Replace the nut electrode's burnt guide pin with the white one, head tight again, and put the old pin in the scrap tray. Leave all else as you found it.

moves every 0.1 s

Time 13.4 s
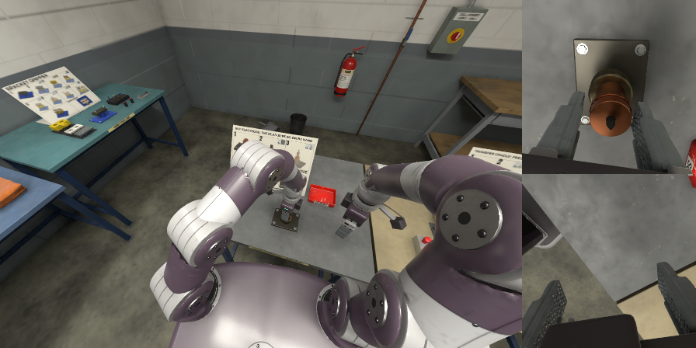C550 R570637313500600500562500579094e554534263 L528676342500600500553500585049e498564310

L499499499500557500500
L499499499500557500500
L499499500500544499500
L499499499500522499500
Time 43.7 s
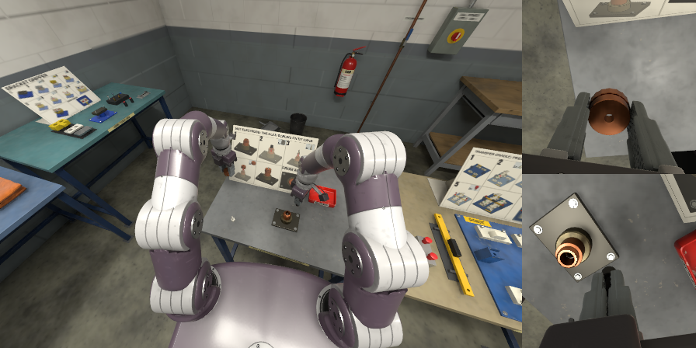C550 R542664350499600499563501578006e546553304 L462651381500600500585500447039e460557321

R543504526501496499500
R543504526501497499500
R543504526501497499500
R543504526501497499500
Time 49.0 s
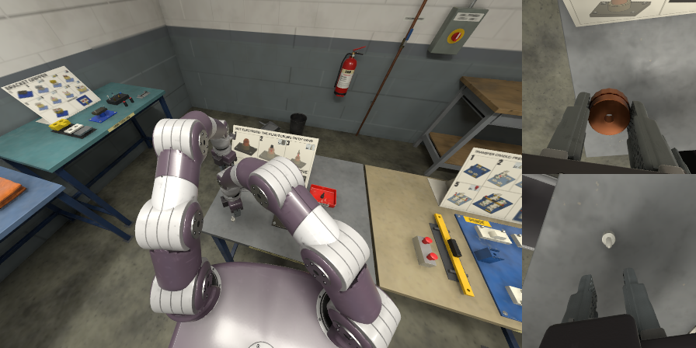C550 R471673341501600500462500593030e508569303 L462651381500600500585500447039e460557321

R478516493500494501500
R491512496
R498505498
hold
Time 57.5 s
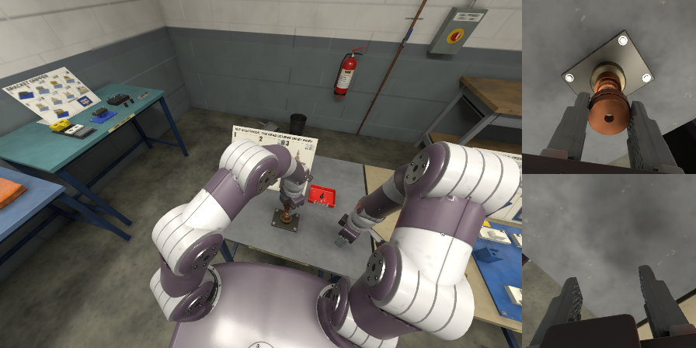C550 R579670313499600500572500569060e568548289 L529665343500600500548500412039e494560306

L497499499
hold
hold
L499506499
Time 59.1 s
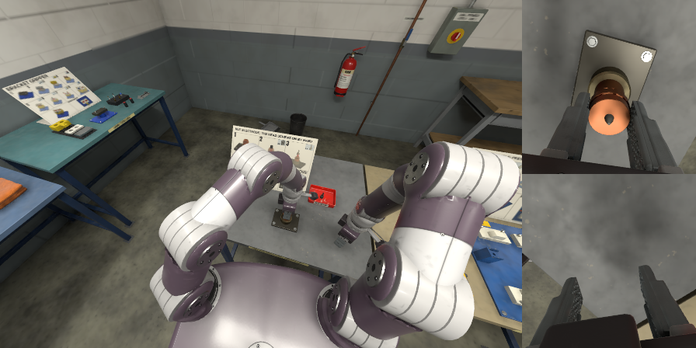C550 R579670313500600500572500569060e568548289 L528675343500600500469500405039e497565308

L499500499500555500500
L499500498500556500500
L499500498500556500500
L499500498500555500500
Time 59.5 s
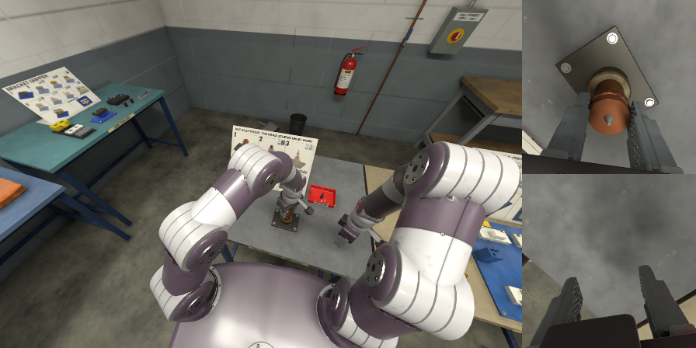C550 R579670312500600500572500569060e568548289 L528675343500600500410500457039e497565308

L498500498500555500500
L498500498500555500500
L498500498500555500500
L498500497500555500500
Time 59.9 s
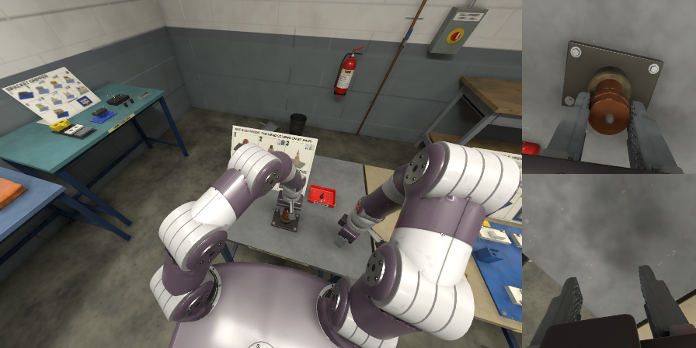C550 R578670312499600500572500569060e567548289 L528675343501600500406501535039e496565309

L498500497500555500500
L497500498500555501500
L497500498500555501500
L497500498500555501500
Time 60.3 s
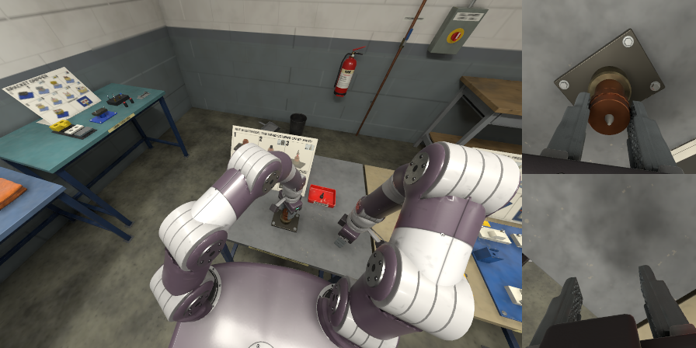C550 R578670312499600500572500569060e567548289 L528675343501600500460501592039e496565309

L497500498500555501500
L497500498501556501500
L497500498501555501500
L497500499501555500500
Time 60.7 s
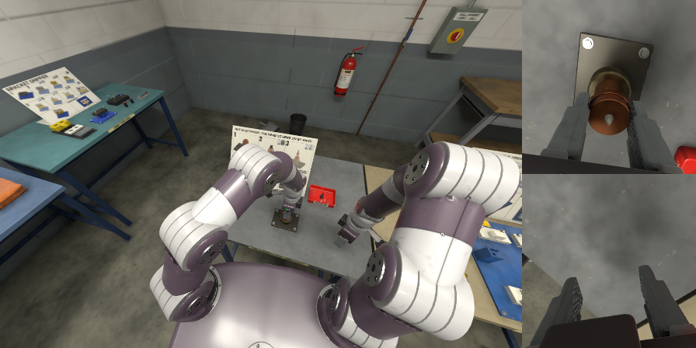C550 R578670312499600500572500569060e567548289 L528675343500600500539500592039e497566309

L497500499500555500500
L497500499501555500500
L497500499501556500500
L497500499501556500500
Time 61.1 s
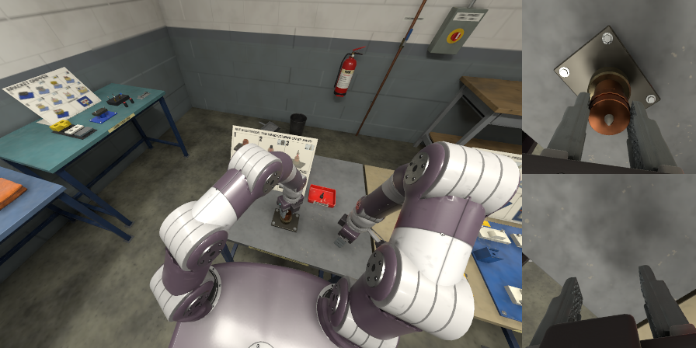C550 R578670313499600500572500569060e567548289 L528675343500600500594500535039e497566309

L497500499500555500500
L497500500500555500500
L498500500500551500500
L498500500501533500500
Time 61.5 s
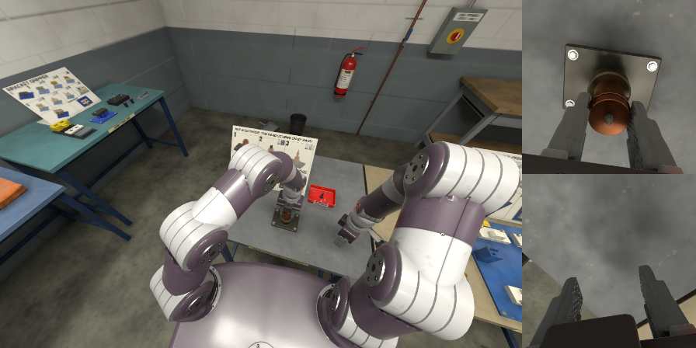C550 R578670313499600500572500569060e567548289 L528675343500600500592500462038e497566309

hold
hold
hold
L499499499500500500500
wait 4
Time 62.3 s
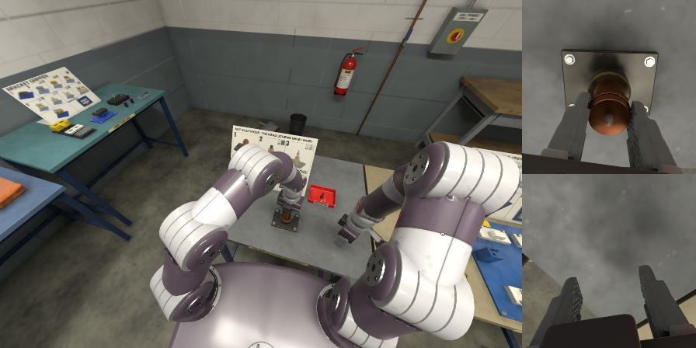C550 R579670313500600500572500569060e568548289 L528675343500600500590500457038e497566309

hold
hold
hold
L499499499500500500514
L499499499500500500510
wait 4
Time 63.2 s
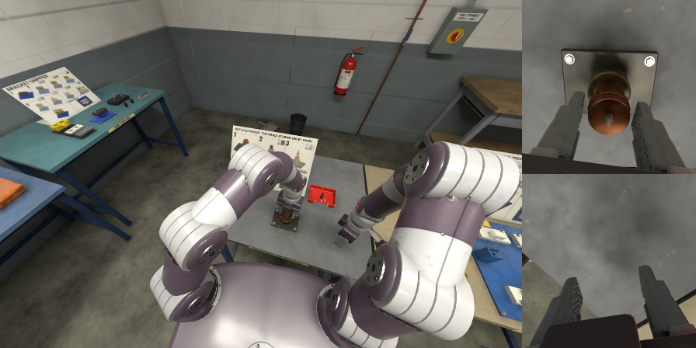C550 R579670313500600500572500569060e568548289 L528675343500600500590500457048e497566309

L499499499500495500500
L498500500500474500500
L498500500500454500500
L499500500500444500500
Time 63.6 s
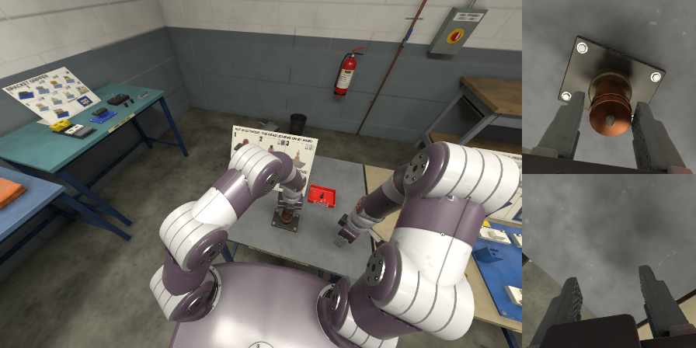C550 R579670313500600500572500569060e568548289 L528676343500600500600500501049e497566309

L499499499500443500500
L499499499500443500500
L499499499500443500500
L499499499500443500500
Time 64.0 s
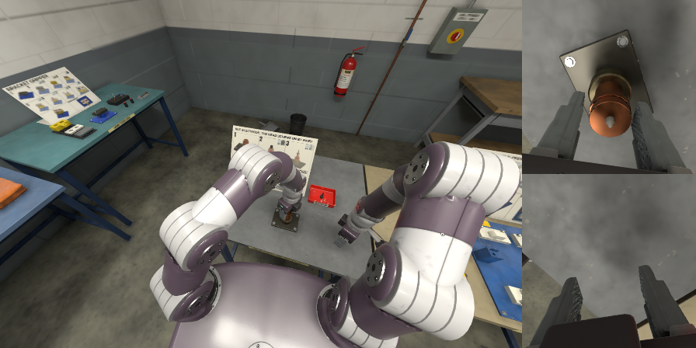C550 R579670313500600500572500569060e568548289 L528676343500600500566500575049e497566309

L499499499500443500500
L499499499500442500500
L499499499499443500500
L499499499499443500500
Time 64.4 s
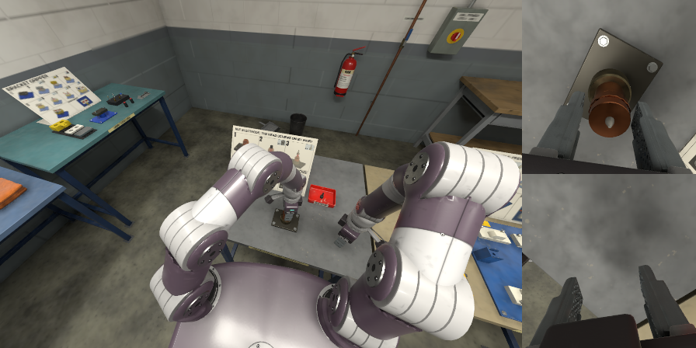C550 R579670313500600500572500569060e568548289 L528675343500600499489501599049e497566309

L499499499500443500500
L499500499500443500500
L499499499500443500500
L499499500500443500500
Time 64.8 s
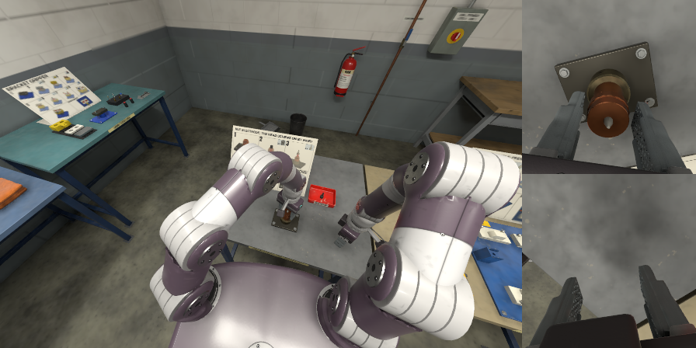C550 R579670313500600500572500569060e568548289 L528675343500600500418500558049e497566309

L499499499500443500500
L499499499500443499500
L499499499500443499500
L499499499500442500500
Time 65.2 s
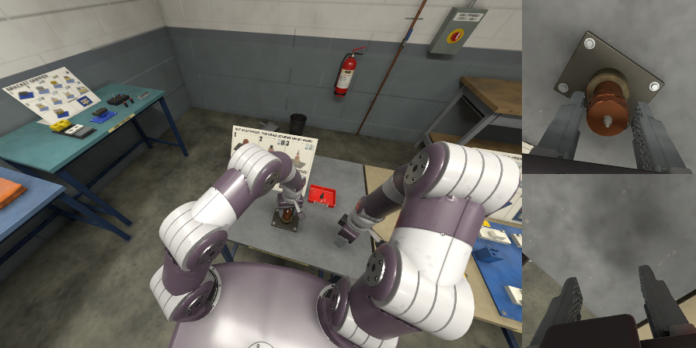C550 R579670313500600500572500569060e568548289 L528675343501600500402501478049e497565309

L499499499500443500500
L499499499500443500500
L499499499500443500500
L499499500500443500500
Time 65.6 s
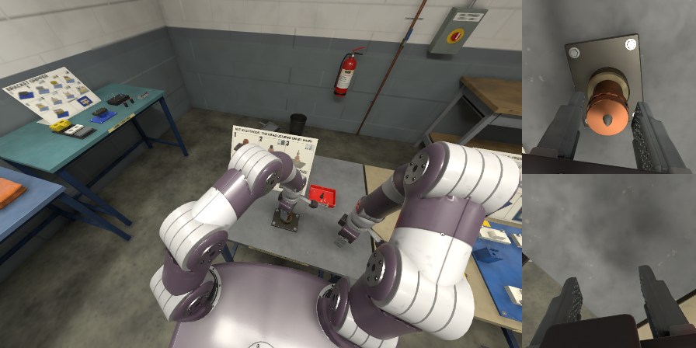C550 R579670313500600500572500569060e568548289 L528675343500600500451500413049e497565309

L499499500500443500500
L499499499500442500500
L499499499500448499500
L499499499500469499500
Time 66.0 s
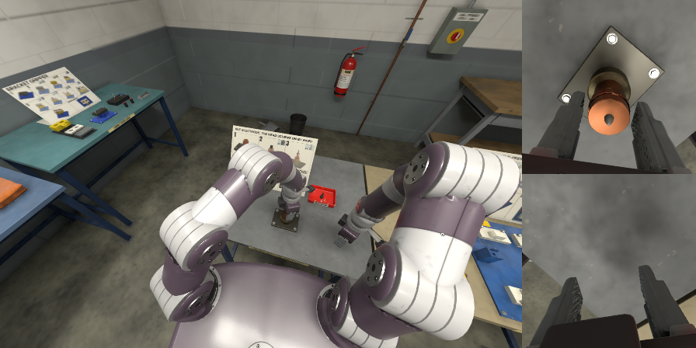C550 R579670313499600500572500569060e567548289 L528675343500600500525500403048e497565309

L499499499500489500500
hold
L499500499501500500477
hold
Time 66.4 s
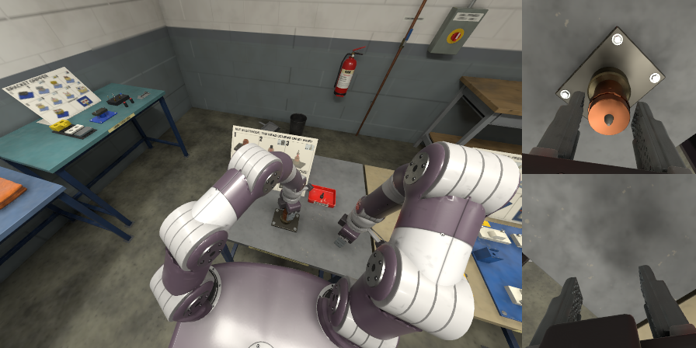C550 R579670313499600500572500569060e567548289 L528676343500600501529501404048e497565309

L499499499
hold
hold
hold
hold
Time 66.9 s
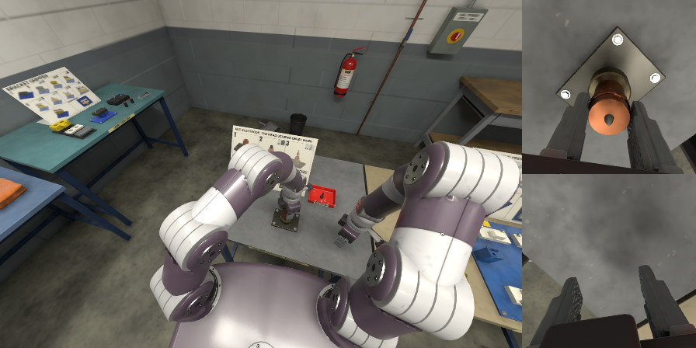C550 R579670313500600500572500569060e568548289 L528675343500600501529501404039e497565308

hold
L499499499500505500500
L499499499500526500500
L499499499500546500500
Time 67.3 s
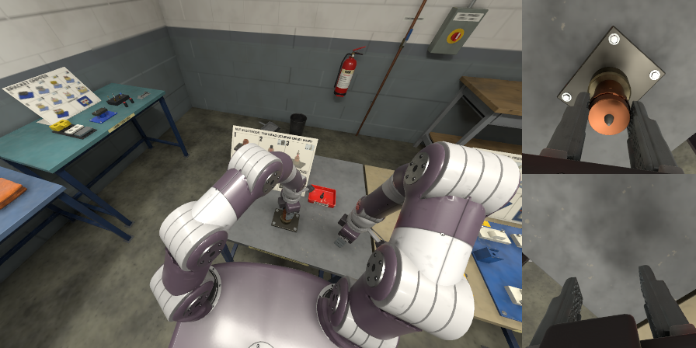C550 R579670313500600500572500569060e568548289 L528675343500600501514501401039e497565308

L499499499500555500500
L499499499500557500500
L499499498500557500500
L499499498500557500500
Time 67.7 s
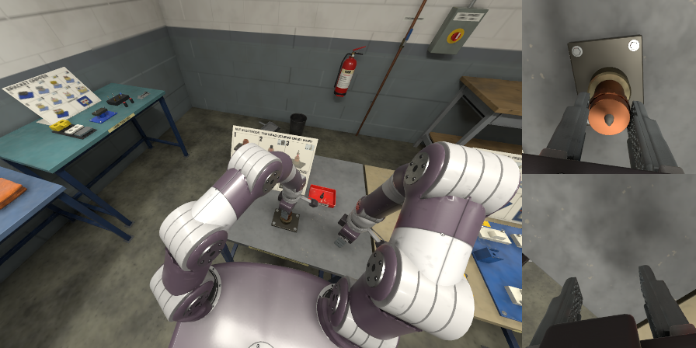C550 R579670312500600500572500569060e567548289 L528675343500600500437500422039e497565308

L499499498500557500500
L499499498500558500500
L498499498501558500500
L498499498501557500500
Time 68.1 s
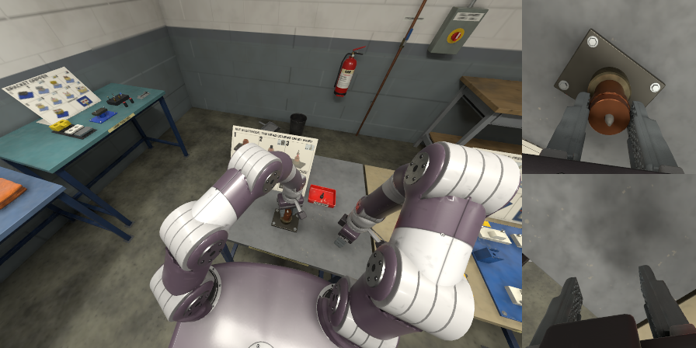C550 R578670312499600500572500569060e567548289 L528676343500600500400500495039e497565308

L498499498500557500500
L498499498500557500500
L498499498500557500500
L497499498500557501500
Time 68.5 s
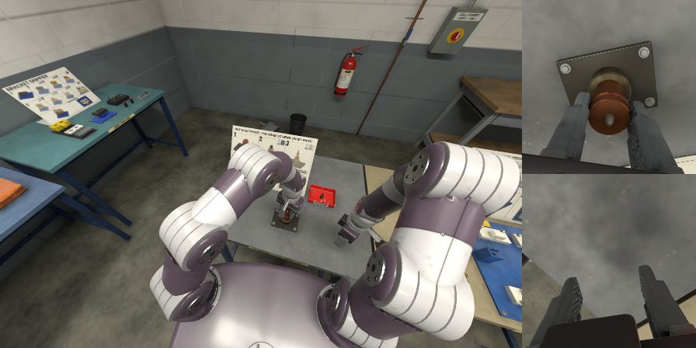C550 R578670312499600500572500569060e567548289 L528676343501600500429501571039e496565309

L497499498500557501500
L497499498500558501500
L497499498500558501500
L497499498501557501500
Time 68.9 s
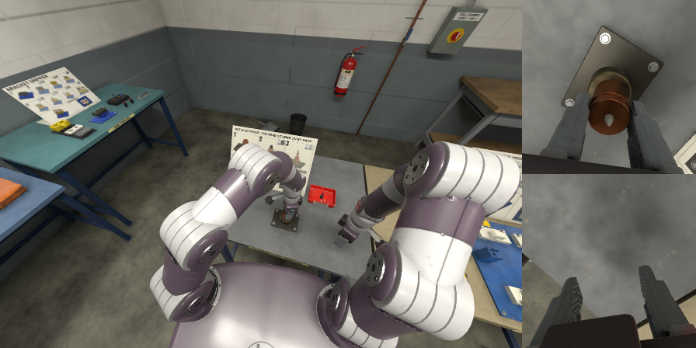C550 R578670312499600500572500569060e567548289 L528676343500600499505501600039e496566309

L497499499501557500500
L497499499501557500500
L497499499501558500500
L497499499501558500500
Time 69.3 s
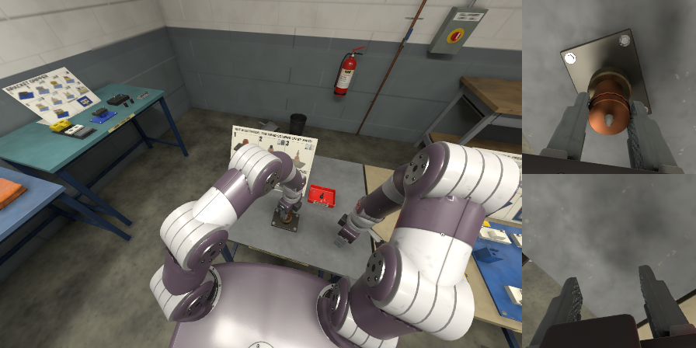C550 R578670312499600500572500569060e567548289 L528676343500600499578501563039e497566309

L497499499501557500500
L497499499501557500500
L498499500501557500500
L498499500501552500500
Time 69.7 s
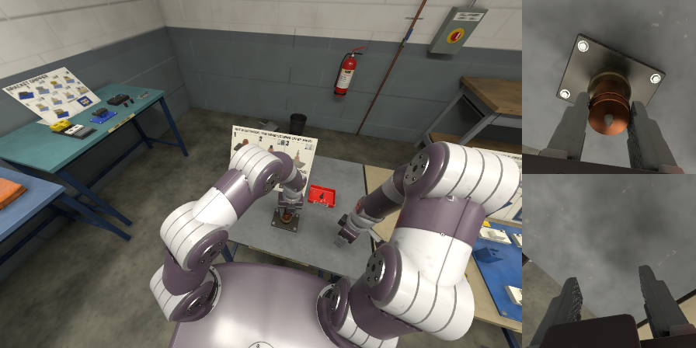C550 R578670313499600500572500569060e567548289 L528676343499600500599501485039e497566309

L498499500501532500500
L498499500500512500500
hold
hold
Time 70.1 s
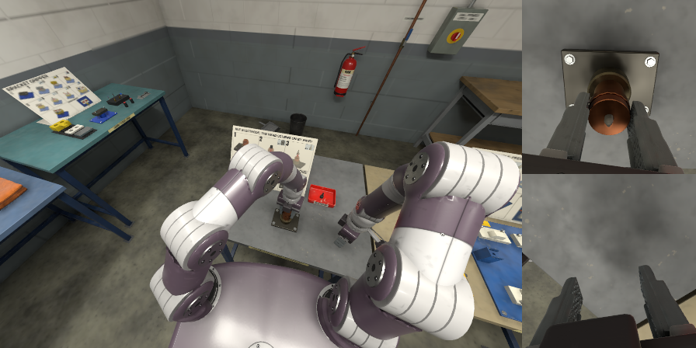C550 R578670313499600500572500569060e567548289 L528676343499600500590501457039e497566309

L498499499501499500515
L498499499501499500510
L499499500500500499500
hold
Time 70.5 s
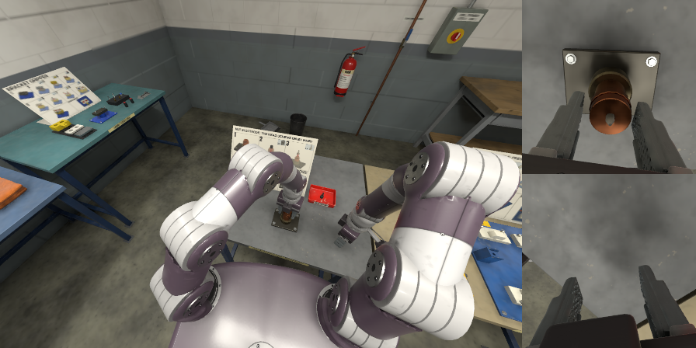C550 R579670313500600500572500569060e568548289 L528676343500600500590500457049e497566309

L499499500500495500500
L499499499500474500500
L499499499500454500500
L499499499500444500500
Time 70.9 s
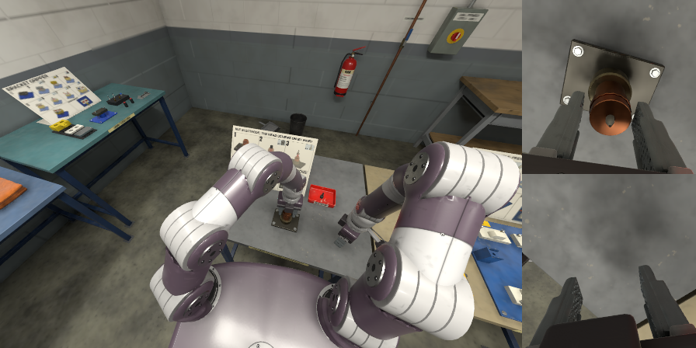C550 R579670313499600500572500569060e567548289 L528676343500600500600500491049e497566309

L499499499500443500500
L499499499500443500500
L499500499500443500500
L499500499500443500500
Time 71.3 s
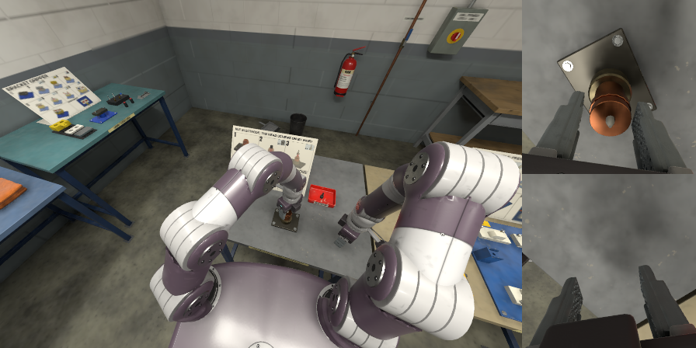C550 R579670313500600500572500569060e568548289 L528676343500600500574500568049e497566309

L499499499500443500500
L499499499500442500500
L499499499499443500500
L499499499499443500500
